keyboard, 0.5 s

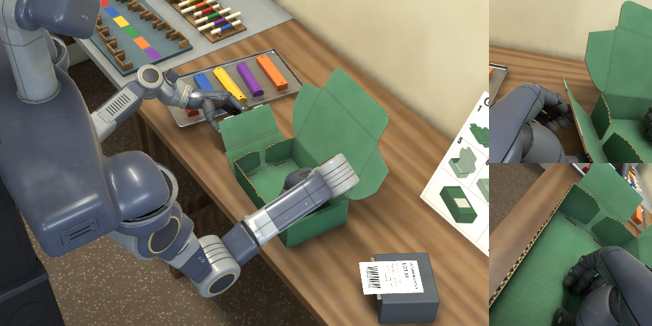R 84 1242 1100, 0 100 1, -44 -1 90, 30, tips 16 28 123, 21 73 125, 5 72 125, -13 75 122, -27 77 110. L -58 1189 1313, 53 55 -64, -81 12 -57, 40, tips 15 -19 124, 21 -74 126, 4 -75 125, -12 -75 122, -27 -77 110. Base. Camera 1259, -2 70 71, 100 3 0

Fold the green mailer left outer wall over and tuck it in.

R> z7 thumb -1 -3 0 index 0 1 1 middle 0 1 0 L> d24 r6 s14 i7 e1 l5 index 0 0 -1
